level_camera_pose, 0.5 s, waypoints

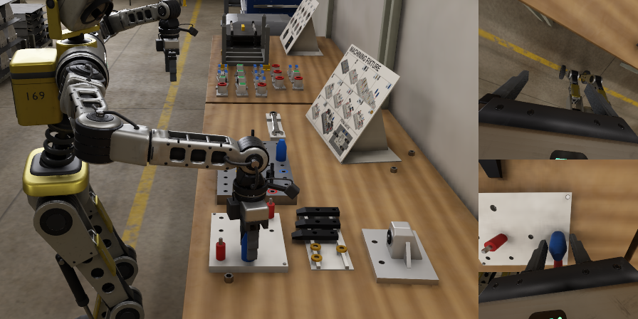R 30 642 989, 0 100 0, 24 0 -97, 44. L -222 508 1837, 0 100 0, 24 0 -97, 110. Base. Camera 690, 1 41 91, 100 -2 0
R508660497500600500524500403044 L445627709500600500524500403110 B500500500

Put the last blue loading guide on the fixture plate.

R508661497500600500524500403000
